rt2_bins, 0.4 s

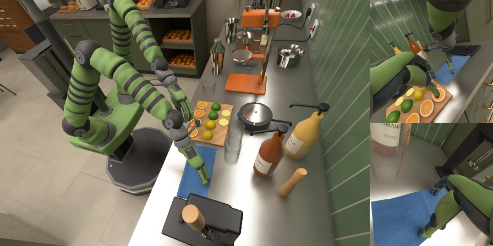R 687 -267 15, 1 -1 -100, 73 -69 1, 100, tips 16 -17 143, 23 98 144, 6 98 143. L 577 -87 113, 22 -31 -93, -83 44 -34, 35, tips 15 -16 146, 23 -66 143, 6 -66 143. Camera 828 -546 707, -30 56 -77, 94 32 -14

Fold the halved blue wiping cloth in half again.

0 114 131 128 128 126 173 42 128 129 128 128 128 128 128 128 128 128 128 128 128 128 128 180 128 128 128 128 128 128 128 128 128
